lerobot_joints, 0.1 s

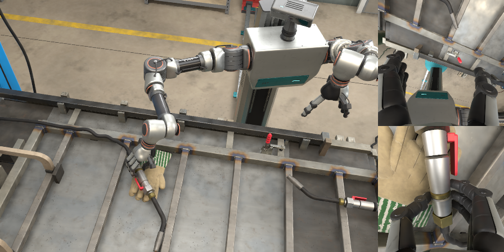R joints 118 83 -119 93 73 -84 81, 513 -739 53, 13 -32 -94, 31 -88 35, 31, tips 0 -25 144, 23 22 146, 0 24 146, -23 24 146. L joints 129 -9 -107 25 -52 115 -52, 563 -39 385, 0 0 -100, 0 -100 0, 126, tips 0 76 145, 23 -74 147, 0 -74 147, -23 -74 147. Torso joints 589. Base. Camera 1382 -700 1385, -62 12 -77, 15 99 4
{"right_j1.pos": 117.7, "right_j2.pos": 83.0, "right_j3.pos": -119.2, "right_j4.pos": 93.5, "right_j5.pos": 73.2, "right_j6.pos": -84.1, "right_j7.pos": 81.2, "right_grip.pos": 25, "right_thumb_x.pos": 0.0, "right_thumb_y.pos": -24.8, "right_thumb_z.pos": 144.0, "right_index_x.pos": 23.0, "right_index_y.pos": 22.2, "right_index_z.pos": 146.3, "right_middle_x.pos": 0.0, "right_middle_y.pos": 23.9, "right_middle_z.pos": 146.2, "right_ring_x.pos": -23.0, "right_ring_y.pos": 24.2, "right_ring_z.pos": 146.1, "left_j1.pos": 129.1, "left_j2.pos": -9.4, "left_j3.pos": -106.7, "left_j4.pos": 25.4, "left_j5.pos": -52.0, "left_j6.pos": 115.1, "left_j7.pos": -52.4, "left_grip.pos": 100, "left_thumb_x.pos": 0.0, "left_thumb_y.pos": 75.7, "left_thumb_z.pos": 144.9, "left_index_x.pos": 23.0, "left_index_y.pos": -74.1, "left_index_z.pos": 146.5, "left_middle_x.pos": 0.0, "left_middle_y.pos": -74.1, "left_middle_z.pos": 146.5, "left_ring_x.pos": -23.0, "left_ring_y.pos": -74.1, "left_ring_z.pos": 146.5, "t1.pos": 589.1, "forward.pos": 0.0, "left.pos": 0.0, "turn_left.pos": 0.0}

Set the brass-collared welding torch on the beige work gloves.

{"right_j1.pos": 118.0, "right_j2.pos": 83.3, "right_j3.pos": -118.7, "right_j4.pos": 94.1, "right_j5.pos": 73.2, "right_j6.pos": -84.4, "right_j7.pos": 82.7, "right_grip.pos": 13, "right_thumb_x.pos": 0.0, "right_thumb_y.pos": 3.0, "right_thumb_z.pos": 132.2, "right_index_x.pos": 23.0, "right_index_y.pos": 6.6, "right_index_z.pos": 141.0, "right_middle_x.pos": 0.0, "right_middle_y.pos": 7.6, "right_middle_z.pos": 140.8, "right_ring_x.pos": -23.0, "right_ring_y.pos": 6.8, "right_ring_z.pos": 140.6, "left_j1.pos": 129.2, "left_j2.pos": -9.0, "left_j3.pos": -106.5, "left_j4.pos": 26.0, "left_j5.pos": -52.0, "left_j6.pos": 115.0, "left_j7.pos": -52.2, "left_grip.pos": 100, "left_thumb_x.pos": 0.0, "left_thumb_y.pos": 75.7, "left_thumb_z.pos": 144.9, "left_index_x.pos": 23.0, "left_index_y.pos": -74.1, "left_index_z.pos": 146.5, "left_middle_x.pos": 0.0, "left_middle_y.pos": -74.1, "left_middle_z.pos": 146.5, "left_ring_x.pos": -23.0, "left_ring_y.pos": -74.1, "left_ring_z.pos": 146.5, "t1.pos": 589.2, "forward.pos": 0.0, "left.pos": 0.0, "turn_left.pos": 0.0}
